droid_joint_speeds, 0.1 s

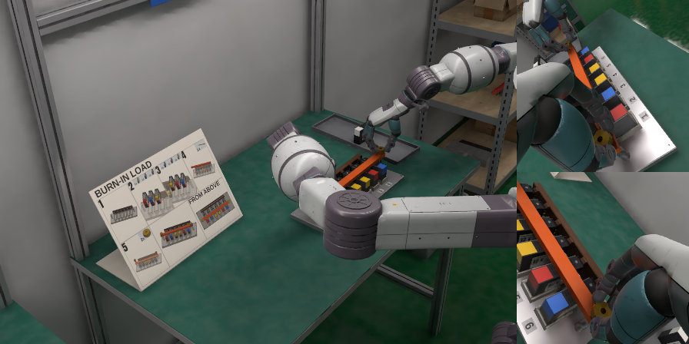R joints 138 85 -111 131 66 -57 40, 593 -352 112, -1 0 -100, 98 21 -1, 17, tips 22 39 152, 33 76 154, 9 76 154. L joints 124 30 -98 89 127 -65 -65, 707 -29 110, 0 0 -100, 40 92 0, 16, tips 22 -40 152, 33 -74 154, 8 -78 154. Torso joints 401. Base. Camera 289 1453 1176, 32 -78 -54, -93 -36 -3

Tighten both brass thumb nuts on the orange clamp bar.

[0.58, -0.30, -0.61, 0.20, -0.55, -0.86, 1.81, 0.98, 0.000, 0.000, 0.000, 0.000, 0.000, 0.000, 0.000, 0.000, 0.000, 0.00, -0.39, 0.03, -0.52, 0.20, -1.00, -1.24, 0.99, 0.000, 0.000, 0.000, 0.000, 0.000, 0.000, 0.000, 0.000, 0.000, -0.013, 0.000, 0.000, 0.00]
